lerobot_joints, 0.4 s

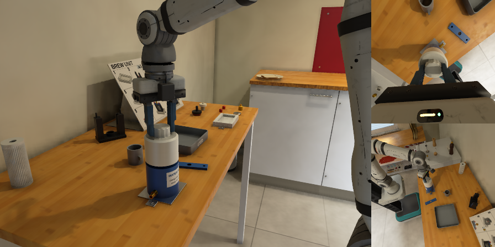R joints 27 10 99 0 71 -162, 478 -210 172, 0 0 -100, -70 -71 0, 42. Torso joints 405. Camera 265 350 395, 25 -91 -33, -97 -26 0
{"j1.pos": 26.8, "j2.pos": 10.0, "j3.pos": 99.3, "j4.pos": 0.2, "j5.pos": 70.7, "j6.pos": -162.1, "grip.pos": 39, "t1.pos": 405.0}

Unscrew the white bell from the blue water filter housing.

{"j1.pos": 27.0, "j2.pos": 10.0, "j3.pos": 99.3, "j4.pos": 0.1, "j5.pos": 70.7, "j6.pos": -163.7, "grip.pos": 51, "t1.pos": 405.0}
